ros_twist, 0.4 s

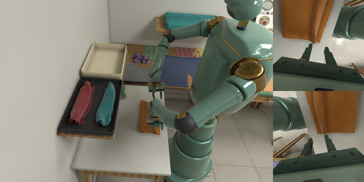R 326 -133 71, -21 5 -98, 98 2 -21, 40. L 333 142 72, -21 -5 -98, -98 1 21, 41. Base. Camera 484 854 1028, 0 -74 -68, -100 -5 5

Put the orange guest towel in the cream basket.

right_twist: {linear: {x: 0.006, y: 0.007, z: 0.000}, angular: {x: -0.01, y: -0.01, z: -0.11}}
right_gripper: {position: 0.062}
left_twist: {linear: {x: 0.001, y: 0.007, z: 0.004}, angular: {x: 0.00, y: -0.01, z: 0.00}}
left_gripper: {position: 0.041}
cmd_vel: {linear: {x: 0.000, y: 0.000}, angular: {z: 0.000}}
